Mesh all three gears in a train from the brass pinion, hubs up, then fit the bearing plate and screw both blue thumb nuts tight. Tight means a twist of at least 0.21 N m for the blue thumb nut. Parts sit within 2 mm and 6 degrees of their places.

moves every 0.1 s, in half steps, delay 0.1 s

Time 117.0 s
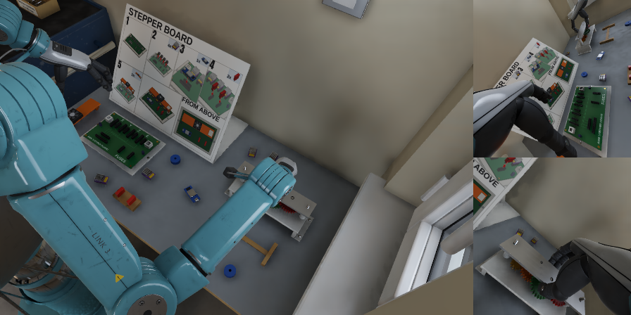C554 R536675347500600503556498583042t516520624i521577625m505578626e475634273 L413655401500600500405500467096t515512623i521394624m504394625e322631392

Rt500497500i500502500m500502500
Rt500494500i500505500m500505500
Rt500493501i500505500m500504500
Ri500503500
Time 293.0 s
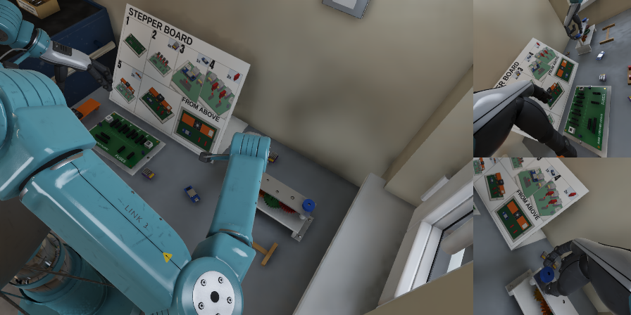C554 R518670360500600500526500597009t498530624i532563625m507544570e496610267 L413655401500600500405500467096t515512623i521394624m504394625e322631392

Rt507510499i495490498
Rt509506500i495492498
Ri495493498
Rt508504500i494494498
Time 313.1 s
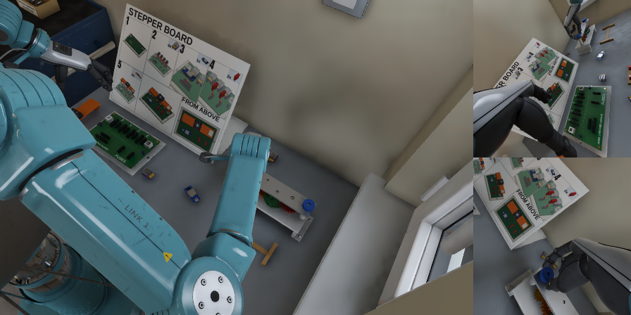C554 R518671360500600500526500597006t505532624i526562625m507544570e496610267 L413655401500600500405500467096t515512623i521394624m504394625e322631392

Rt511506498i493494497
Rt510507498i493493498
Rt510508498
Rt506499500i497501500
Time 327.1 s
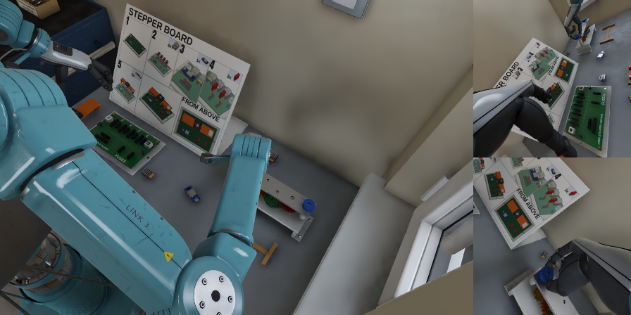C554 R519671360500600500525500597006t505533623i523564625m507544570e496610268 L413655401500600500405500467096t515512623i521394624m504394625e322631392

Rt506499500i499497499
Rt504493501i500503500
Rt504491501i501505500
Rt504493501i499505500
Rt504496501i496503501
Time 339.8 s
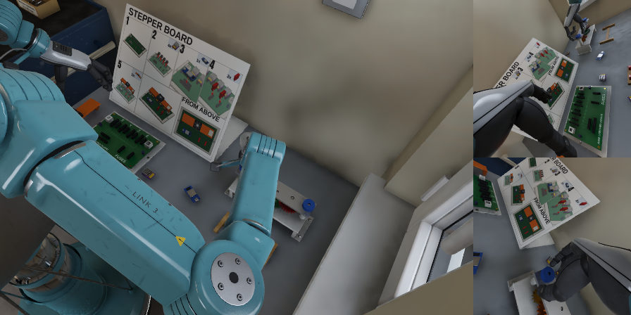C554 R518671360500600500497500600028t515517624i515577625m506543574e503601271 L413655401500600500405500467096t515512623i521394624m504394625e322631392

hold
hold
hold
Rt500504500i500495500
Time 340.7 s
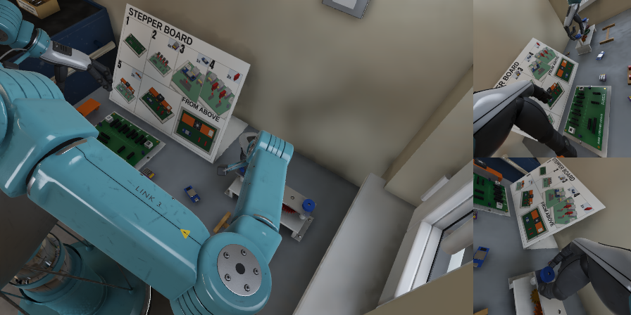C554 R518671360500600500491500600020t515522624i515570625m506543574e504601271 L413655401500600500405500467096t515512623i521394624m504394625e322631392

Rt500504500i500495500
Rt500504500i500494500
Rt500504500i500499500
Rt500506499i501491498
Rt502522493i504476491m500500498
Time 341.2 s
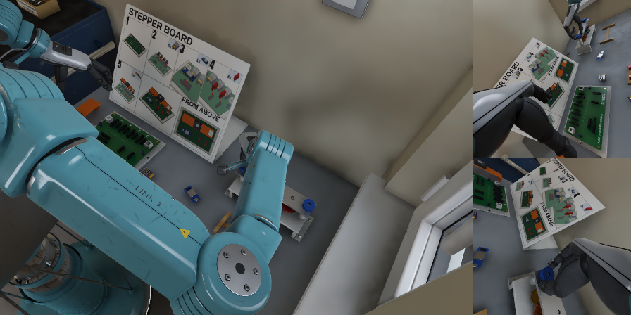C554 R518671360500600500491500600014t515527625i515567626m506543574e504601271 L413655401500600500405500467096t515512623i521394624m504394625e322631392

Rt503530488i505468486m500500497
Rt503525491i504473489m500500497
Rt503528489i504470487m500500497
Rt504531487i506467485m500500497
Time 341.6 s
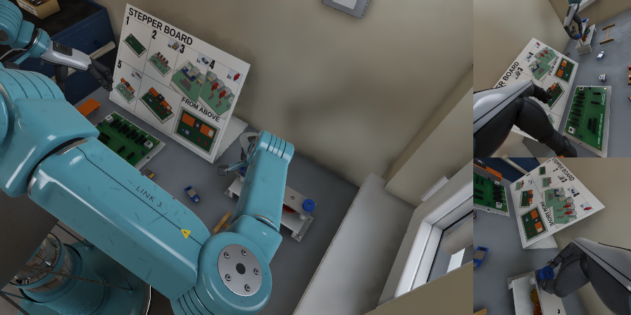C554 R518671360500600500491500600010t515529624i515565625m506543571e504601271 L413655401500600500405500467096t515512623i521394624m504394625e322631392

Rt503527490i505471488m500500497
R498500500t504531487i506467485m500500497
Rt505535484i507464482m500500497
R498500500t505538481i506460478m500500497
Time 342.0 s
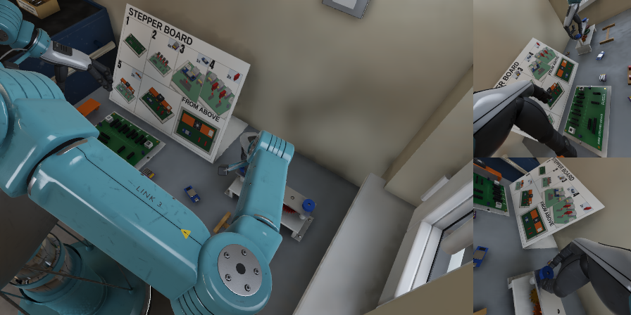C554 R519671360500600500491500600010t515529624i515565625m506544567e504601271 L413655401500600500405500467096t515512623i521394624m504394625e322631392

Ri508461479m500500497
Rm500501498
Rm500501498
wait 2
R500498500
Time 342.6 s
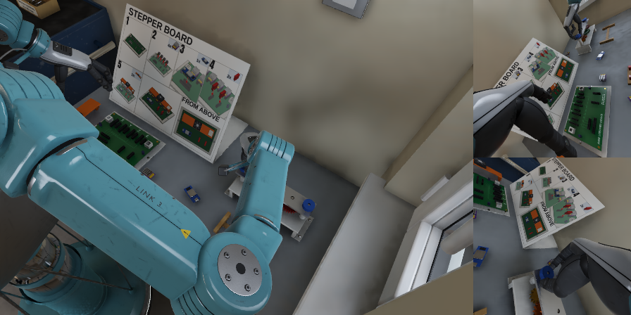C554 R519671360500600500491500600010t515530624i515564625m506545563e504601271 L413655401500600500405500467096t515512623i521394624m504394625e322631392

hold
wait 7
R500500500
hold
hold
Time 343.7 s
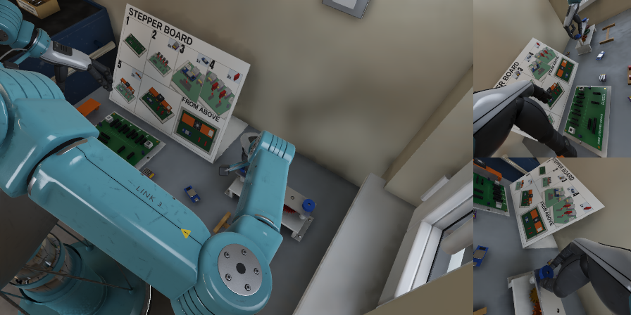C554 R519671360500600500491500600009t515531623i515564625m506544563e504601271 L413655401500600500405500467096t515512623i521394624m504394625e322631392

Rt504533485i507465482m500501500
Rt505536482i508462479
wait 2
R498498500500502500500
R498498500500504500500
R498498500500508500500
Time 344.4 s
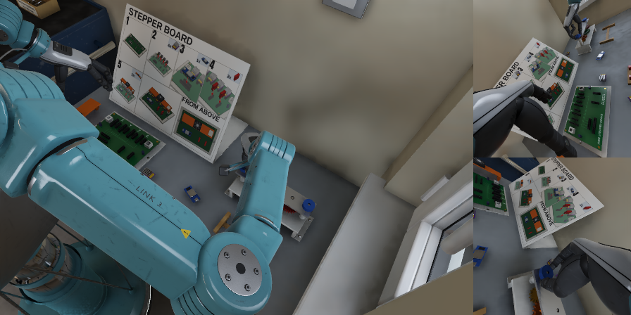C554 R519671360500600500492500600009t514531623i515564625m506545563e503601271 L413655401500600500405500467096t515512623i521394624m504394625e322631392

R498498500500508500500
R498498500500508500500
R498498500500508500500
R498498500500508500500
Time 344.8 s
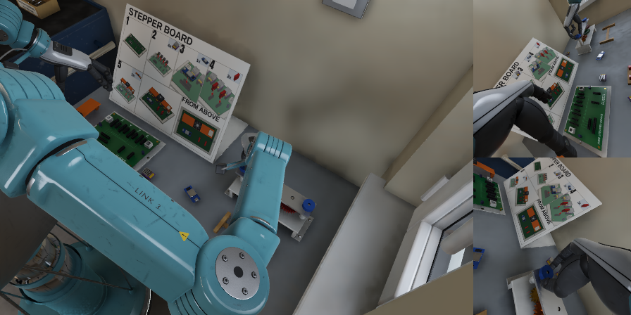C554 R519671360500600500498500600008t513531623i515564625m506545563e503602270 L413655401500600500405500467096t515512623i521394624m504394625e322631392

R498498500500508500500
R498498500500508500500
R498498500500508500500
R498498500500508500500
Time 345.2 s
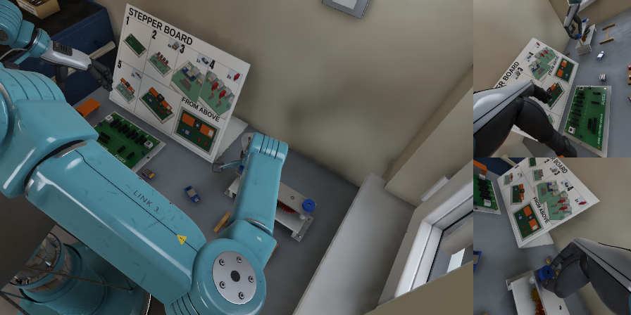C554 R519671360500600500504500600008t512531623i515563625m506545563e502603270 L413655401500600500405500467096t515512623i521394624m504394625e322631392

R498498500500508500500
R500498500500508500500t510536482
R500498500500508500500
R498498500500510500500
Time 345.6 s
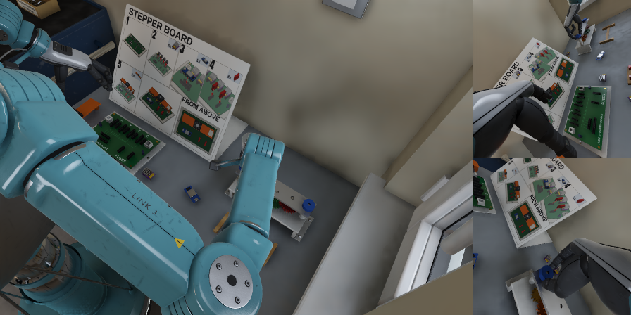C554 R519671360500600500509500600008t512531623i516563625m506545563e501604269 L413655401500600500405500467096t515512623i521394624m504394625e322631392

R498498500500510500500
R498498500500508500500
R498498500500508500500
R498498500500508500500
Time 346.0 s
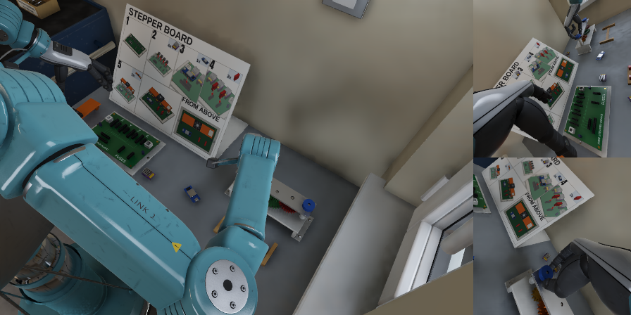C554 R519671360500600500515500599008t511532623i516563624m506545563e500606268 L413655401500600500405500467096t515512623i521394624m504394625e322631392

R498498500500508500500
R498498502500510502500t512536482i507464481
R498498502500510500500
R496498499500508500500
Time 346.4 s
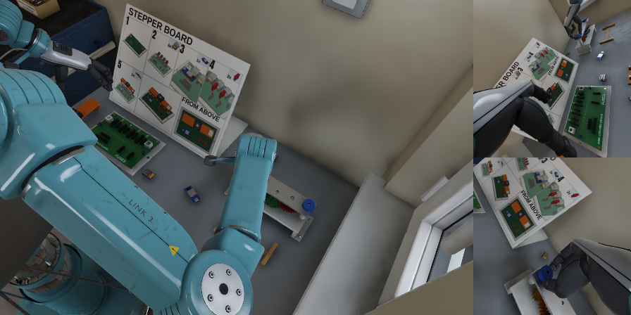C554 R519671360500600500521500598007t511531623i516562624m506545563e498607268 L413655401500600500405500467096t515512623i521394624m504394625e322631392

R496498499500508500500
R498498500500508500500
R496498499500506500500t514536482
R496498499500504500500
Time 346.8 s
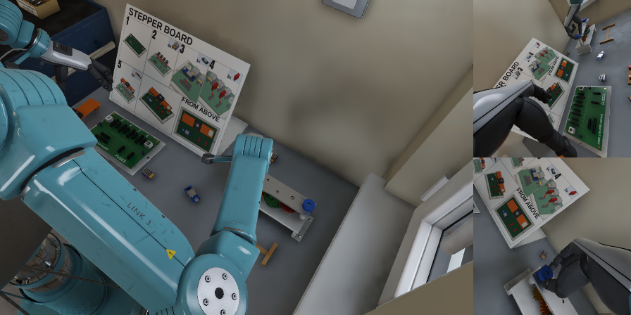C554 R519671360501600500525500597007t510532623i516562624m506545563e497609268 L413655401500600500405500467096t515512623i521394624m504394625e322631392

R496498501500504502500
R496498501500504502500
R496498499500504500500t515537481
R496498499500504500500
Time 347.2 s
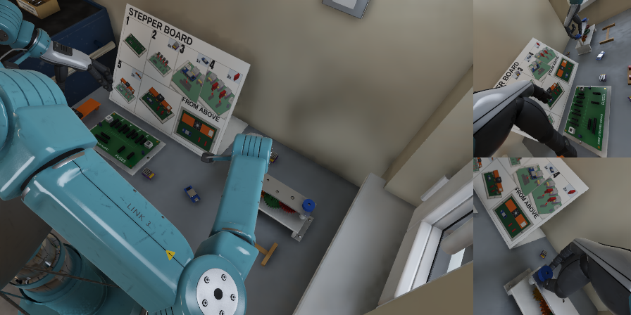C554 R519671360500600500527500596007t510532623i516562624m506545563e497609268 L413655401500600500405500467096t515512623i521394624m504394625e322631392

R496498499500504500500
R496498501500504500500
hold
Rt516537481
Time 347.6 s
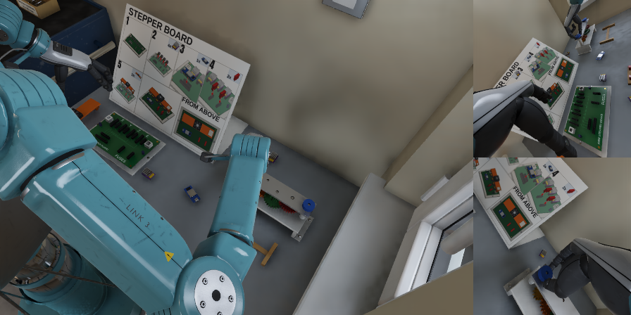C554 R520671360501600500529500596007t511532623i516562624m506545563e496610268 L413655401500600500405500467096t515512623i521394624m504394625e322631392

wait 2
Rt509520493i502481493
Rt499500500i500499500
Rt500499500i501501500
Rt501499500i501501500
Rt502499500i500501500
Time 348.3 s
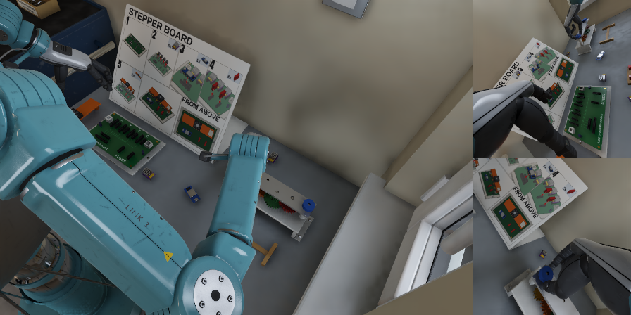C554 R519671360500600500529500596011t508529623i516565625m506545563e496610268 L413655401500600500405500467096t515512623i521394624m504394625e322631392

Rt502498500i500502500
Rt504490500i500509500m500499504
Rt506486501i499514500m500498507
Rt506487501i499510500m500498507
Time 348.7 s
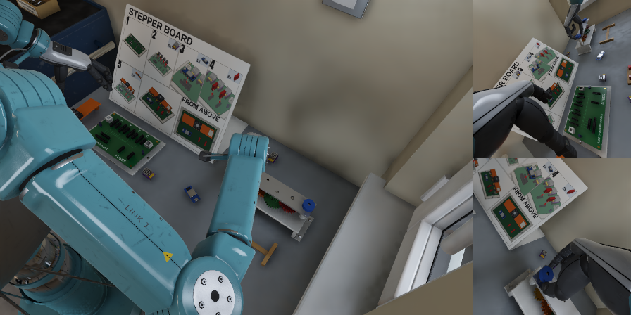C554 R519671360500600500529500596023t512520623i516573625m506544566e496610268 L413655401500600500405500467096t515512623i521394624m504394625e322631392

Rt503495501i500503500m500500506
Rt501500500i500499500m500500505
Rt500502500
Rt500502500
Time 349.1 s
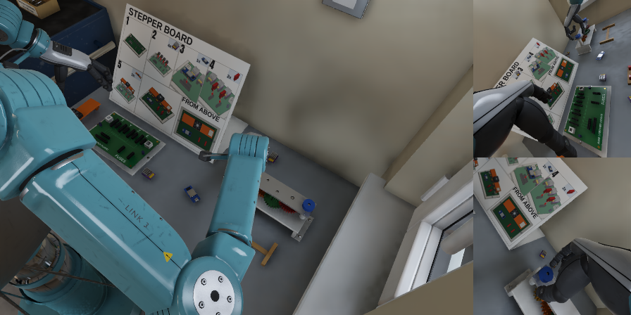C554 R519671360500600500529500596029t515516624i515576625m506543574e496610268 L413655401500600500405500467096t515512623i521394624m504394625e322631392

hold
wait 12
R500500500500488500500
R500500500500474500500
R500500500500466500500
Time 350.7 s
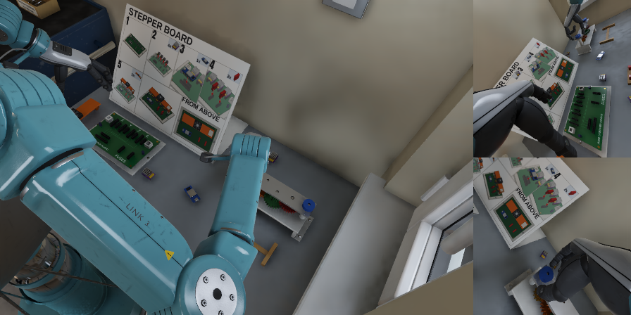C554 R519671360500600500521500598028t515517624i515576625m506543574e499607268 L413655401500600500405500467096t515512623i521394624m504394625e322631392

R500500500500466500500
R500500500500466500500
R500500500500466502500
R500500500500468502500
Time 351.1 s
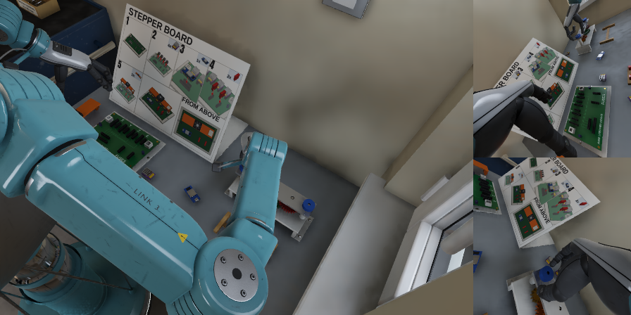C554 R519671360500600500495500600028t515517624i515576625m506543574e504600271 L413655401500600500405500467096t515512623i521394624m504394625e322631392

R500500500500468500500
R500500500500466500500
R500500500500466500500
R500500500500466500500
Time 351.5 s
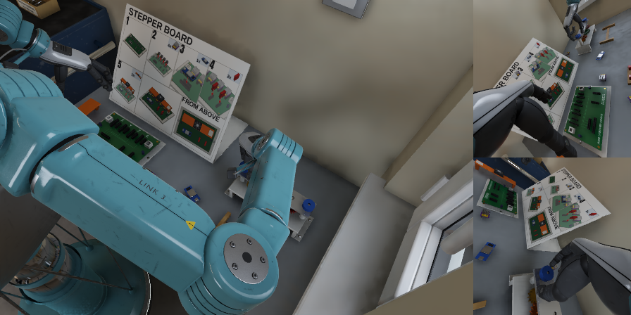C554 R519671360500600500472500596028t515517624i515576625m506543574e506600274 L413655401500600500405500467096t515512623i521394624m504394625e322631392

R500500500500468500500
R500498500500480500500
hold
R500500500
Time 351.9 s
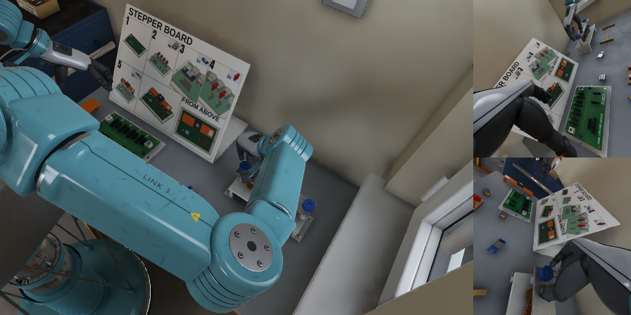C554 R519671360500600500457500590028t515517624i515576625m506543574e507600277 L413655401500600500405500467096t515512623i521394624m504394625e322631392

hold
Rt500502500i500498500
Rt500504500i500496500
Rt500504500i500496500
Rt500504500i500496500
Rt500504500i500496500
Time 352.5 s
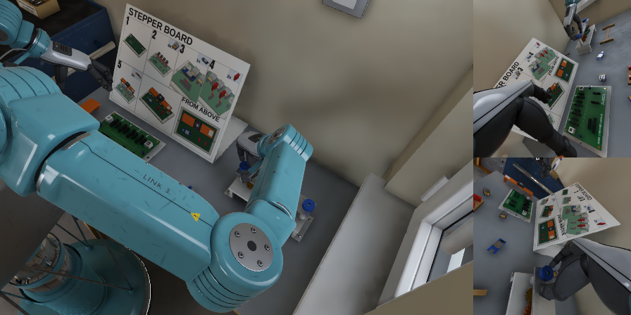C554 R519671360500600500458500591023t516520624i515573625m506543574e507600277 L413655401500600500405500467096t515512623i521394624m504394625e322631392

Ri500496500
Rt500504500i500496500
Rt500504500i500496500
Ri500496500
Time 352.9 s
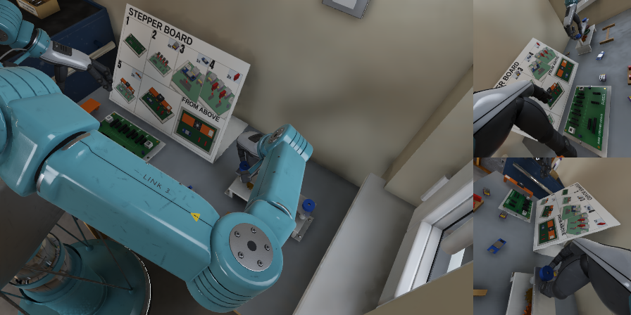C554 R519671360500600500458500591017t516524624i515568625m506543574e507600277 L413655401500600500405500467096t515512623i521394624m504394625e322631392

Rt500504500i500501500
Rt500504500
Rt500504500
Rt500506499i501493499
Rt501521493i503477493m500500498
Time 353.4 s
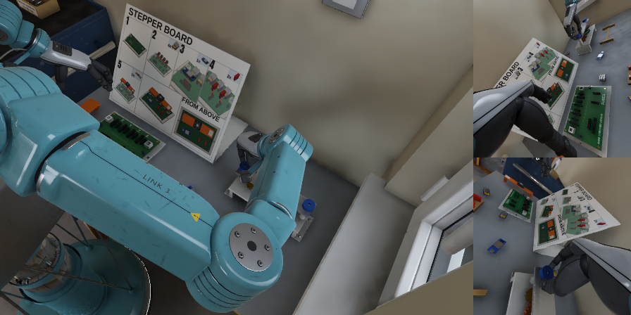C554 R519671360500600500458500591011t516529624i516567625m506543574e507600277 L413655401500600500405500467096t515512623i521394624m504394625e322631392

Rt504535484i506464484m500500497
Rt505539480i507461480m500500497
Rt505540480i507461480m500500497
Rm500500497
Rm500500497
Rm500500497
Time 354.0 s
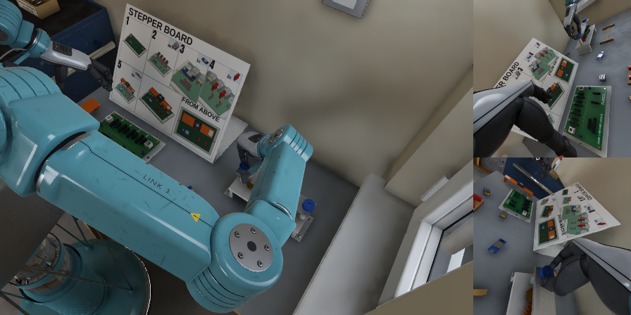C554 R519671360500600500458500591009t516531624i516566625m507543569e507600277 L413655401500600500405500467096t515512623i521394624m504394625e322631392

hold
Rm500500497
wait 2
Rm500501498
hold
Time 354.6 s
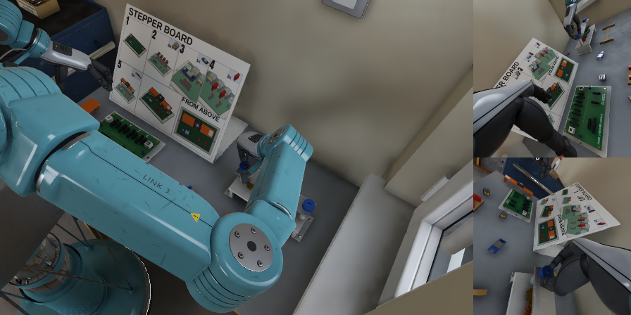C554 R519671360500600500458500591009t516531624i516566625m507545563e507600277 L413655401500600500405500467096t515512623i521394624m504394625e322631392

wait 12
R500500500500502500500
R500500500500504500500
R500500500500506500500
R500500500500508500500
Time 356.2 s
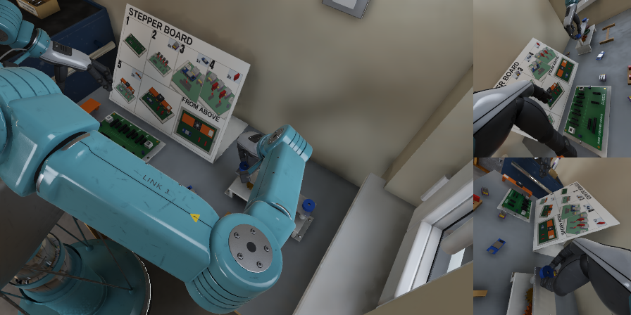C554 R519671360500600500460500592009t515531624i516566625m507545563e507600276 L413655401500600500405500467096t515512623i521394624m504394625e322631392

R500500502500508500500
R500500502500508500500
R502500500500508500500
R502500500500508500500
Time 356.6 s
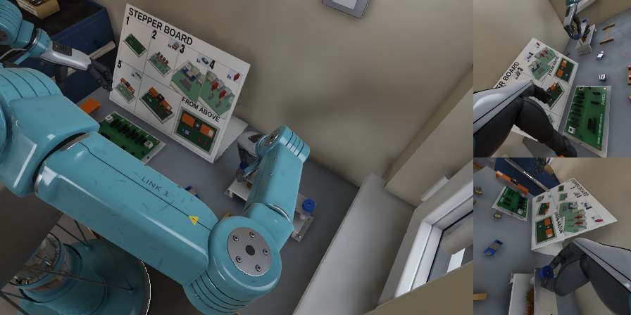C554 R519671360500600500465500594009t514531624i516566625m507545563e506600275 L413655401500600500405500467096t515512623i521394624m504394625e322631392

R502500500500510500500
R502500500500510500500
R502500500500508500500
R502500502500508498500
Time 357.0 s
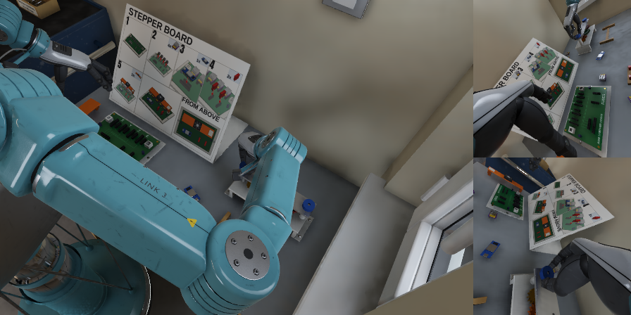C554 R519671360499600500471500596009t513531624i516566625m507545563e506600274 L413655401500600500405500467096t515512623i521394624m504394625e322631392

R502500502500508498500
R502500500500508500500t509540479
R502500500500508500500
R504500501500510500500
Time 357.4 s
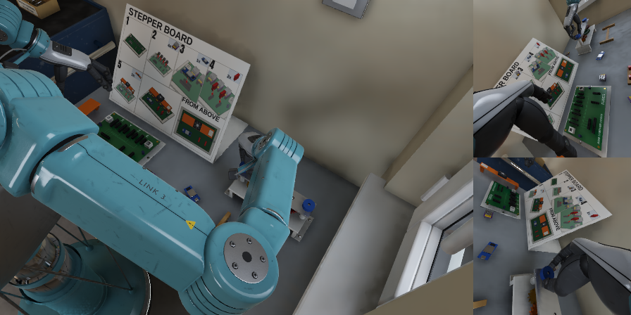C554 R518671360500600500476500597009t512531624i517565625m507545563e506600273 L413655401500600500405500467096t515512623i521394624m504394625e322631392

R504500501500510500500
R504500503500508500500t511539479
R504500503500508498500
hold
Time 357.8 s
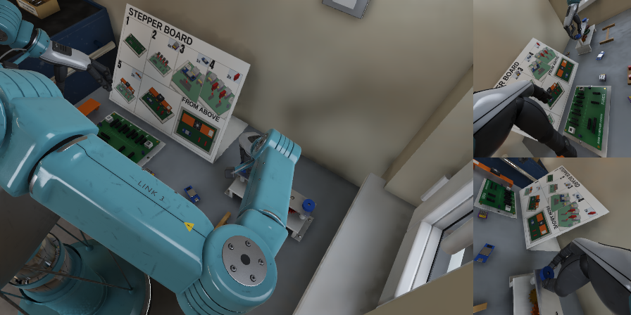C554 R518671360500600500482500598009t511531624i517565625m507545563e505600273 L413655401500600500405500467096t515512623i521394624m504394625e322631392

R504500501500504500500t513540479
R504500501500504500500
hold
R504498501500504500500
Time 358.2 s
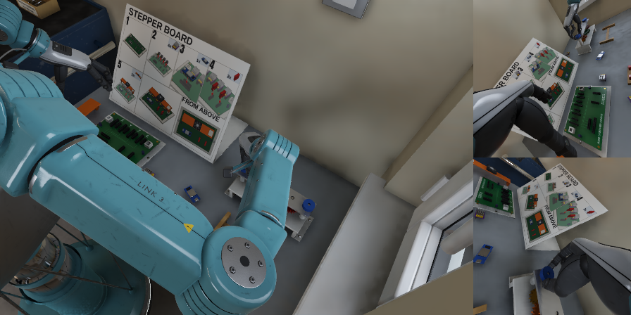C554 R518671360500600500483500599009t511531624i517565625m507545563e505600272 L413655401500600500405500467096t515512623i521394624m504394625e322631392

hold
R504500501500504498500
R504500501500506498500t514540479i506462480
hold
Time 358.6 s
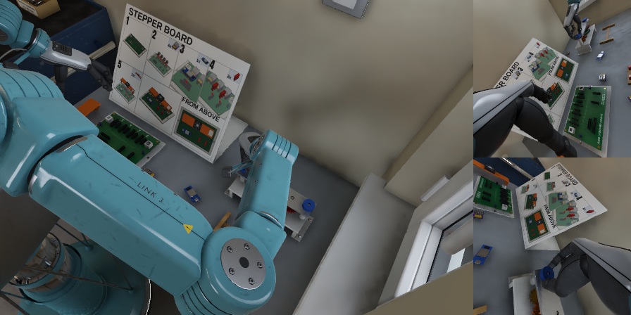C554 R518671360500600500485500599009t511531624i517565625m507545563e505600272 L413655401500600500405500467096t515512623i521394624m504394625e322631392

R504500501500504500500
R502500500500504500500
R492498499500504502500t510540479i507466482
hold
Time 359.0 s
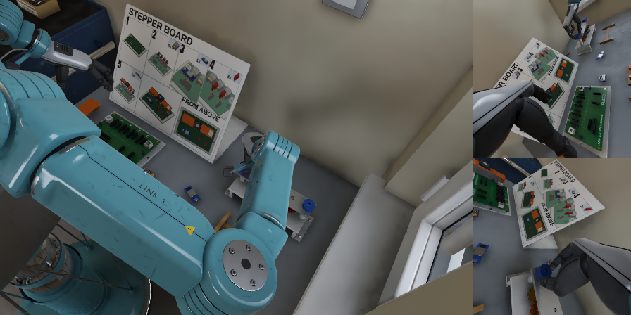C554 R520671360500600501488499599007t517532624i515563624m507544563e505600272 L414655401500600500405500467096t515512623i521394624m504394625e322631392

R492500501498504502500
hold
R494498499500502500500
R494498499500502500500
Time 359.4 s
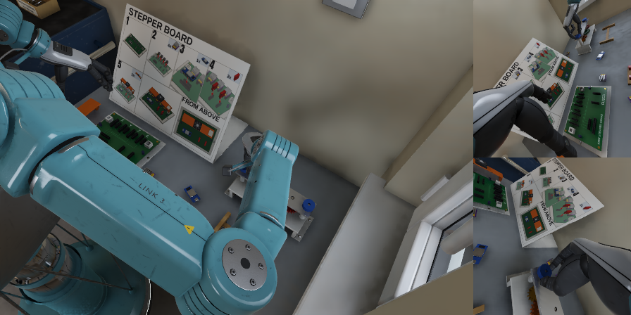C554 R520671360501600500490500599006t517532624i515563624m507544563e505600272 L413655401500600500405500467096t515512623i521394624m504394625e322631392

R492500501500504502500
R492500501500506502500
R494498501500508502500
R494498501500508502500
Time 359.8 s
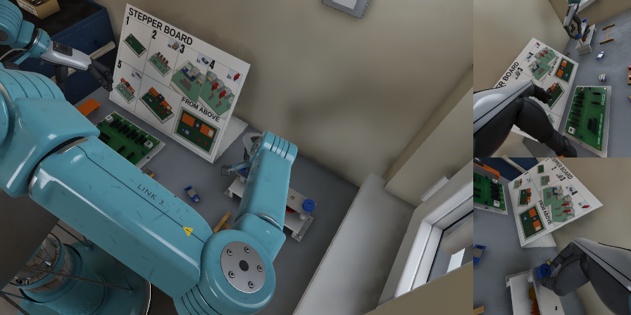C554 R520671360500600500493500600006t517532624i515562624m507544563e504600271 L413655401500600500405500467096t515512623i521394624m504394625e322631392

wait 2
Rt506530487i505473488
Rt502511497i501490497
Rt500499500i500501500
Ri500501500
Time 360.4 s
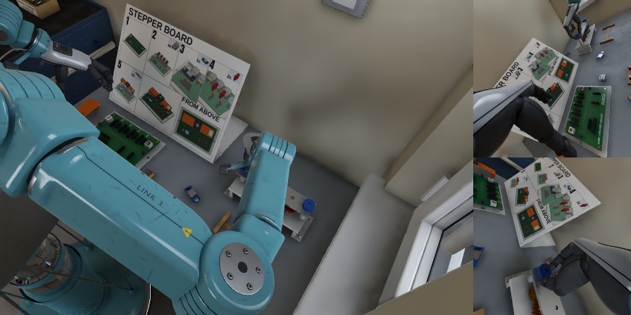C554 R520671360500600500495500600008t516531624i515563624m507544563e504600271 L413655401500600500405500467096t515512623i521394624m504394625e322631392

R496500499t501499499i500502500
Ri500502500
Rt501495500i500506500m500500502
Rt501487500i500513500m500499506
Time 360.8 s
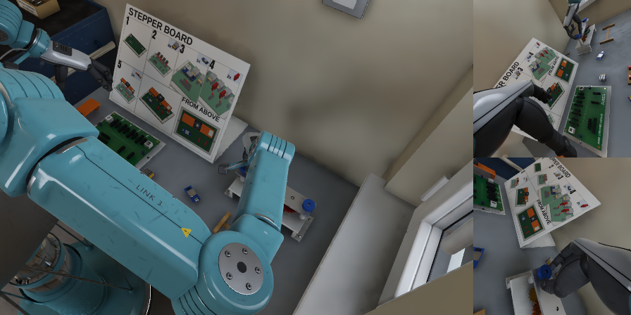C554 R520671360500600500495500600012t515528624i515566625m507544563e504600271 L413655401500600500405500467096t515512623i521394624m504394625e322631392

Rt500485500m500498507
Rt499492501i500506501m500499507
Ri500500501m500500505
Rt499502500
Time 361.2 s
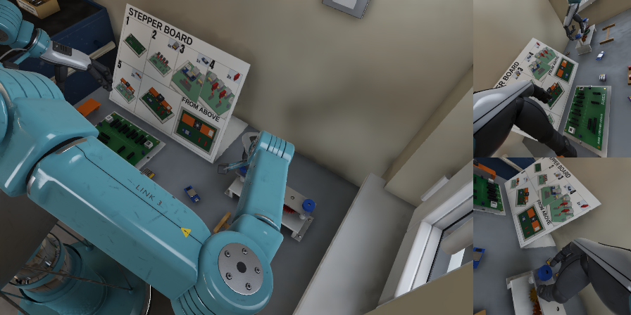C554 R520671360500600500495500600030t516515624i515578625m507543571e504600271 L413655401500600500405500467096t515512623i521394624m504394625e322631392

Ri500499500m499501502
Rt500501500
Rm500500501
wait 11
R500500500500506500500
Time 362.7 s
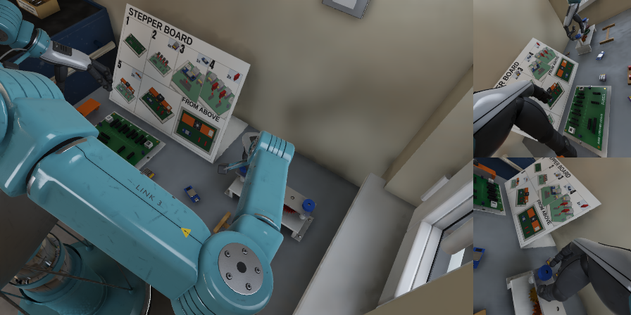C554 R520671360500600500495500600028t515517624i515577626m506543574e504600271 L413655401500600500405500467096t515512623i521394624m504394625e322631392

R500500500500512500500
R500500500500514500500
R500500500500514500500
R500500500500514500500
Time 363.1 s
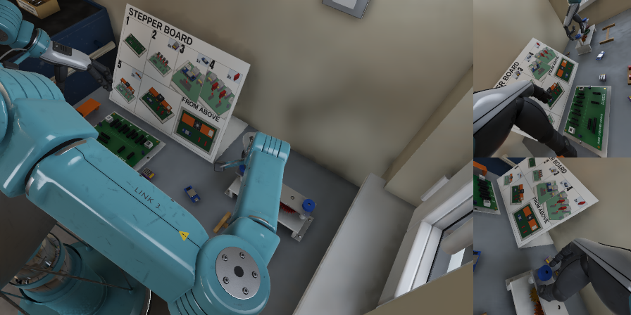C554 R520671360500600500505500600028t515517624i515577626m506543574e503601270 L413655401500600500405500467096t515512623i521394624m504394625e322631392

R500500500500512498500
R500500500500512498500
R500500500500514500500
R500500502500514500500
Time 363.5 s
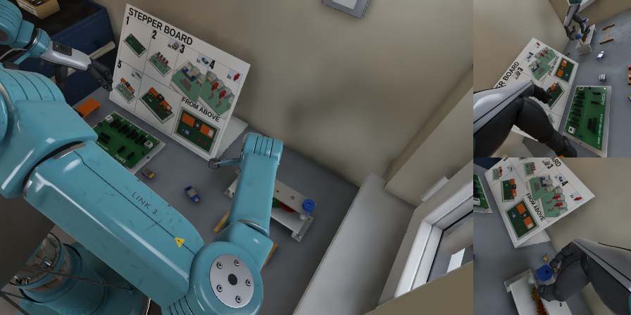C554 R520671360500600500515500599028t515517624i515577626m506543574e501604269 L413655401500600500405500467096t515512623i521394624m504394625e322631392

R500500502500514500500
R500500500500514500500
R498500500500512500500
R500498500500508500500
